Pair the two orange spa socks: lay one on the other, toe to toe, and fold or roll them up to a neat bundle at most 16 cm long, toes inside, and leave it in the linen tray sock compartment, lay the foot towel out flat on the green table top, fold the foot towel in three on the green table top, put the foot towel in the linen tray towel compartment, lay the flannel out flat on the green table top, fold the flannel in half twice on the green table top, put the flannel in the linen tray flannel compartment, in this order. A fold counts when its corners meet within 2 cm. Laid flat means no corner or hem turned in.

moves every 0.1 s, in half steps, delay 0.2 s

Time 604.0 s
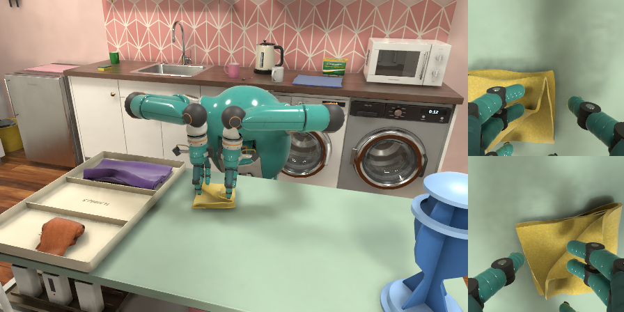C524 R475632490506600502518497598045t500469646i512530647m488530647e417581539 L498631484495600503494502400045t500532645i512469647m488469647e573578498

R515488529500524500500 L526488493e522490509
R515490532500524500500t500501500i500499500m500499500 L525490490
R514494531500524500500 L524488492
R514498531503524499500t500501500 L526492493500500500500
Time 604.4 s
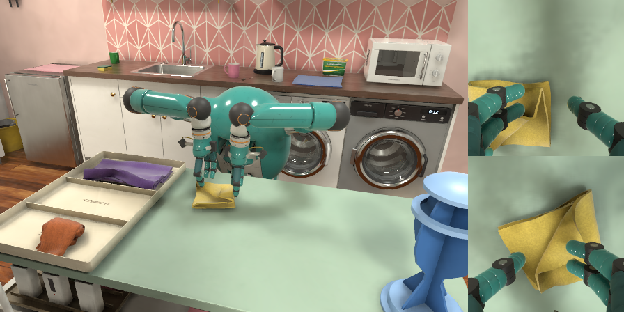C524 R478629497506600500535498594043t500469646i512529647m488530647e416577541 L504629482495600503494502400045t500532645i512469647m488469647e578577499

R516500530503524499500m500499500 L528496493
R516502530500524500500 L529496494
R518502531500524500500 L529494494
R518502531500524500500t500501500i500499500m500499500 L530494497
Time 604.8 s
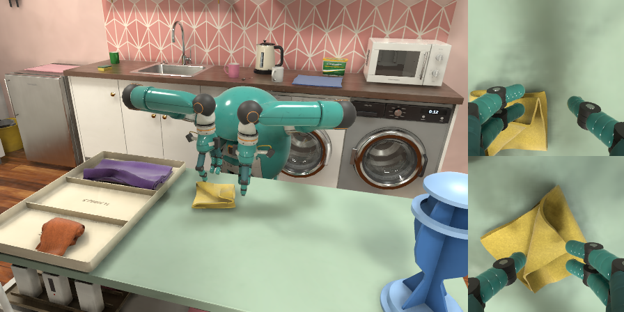C524 R482628504506600500552497586042t500470646i512529647m488529647e415574543 L510627480495600503494502400045t500532645i512469647m488469647e583576501

R519504529500522500500 L530496499
R518506527500522500500 L528496498
R515506523500518500500 L524496496
R514506518501514498500 L519498498
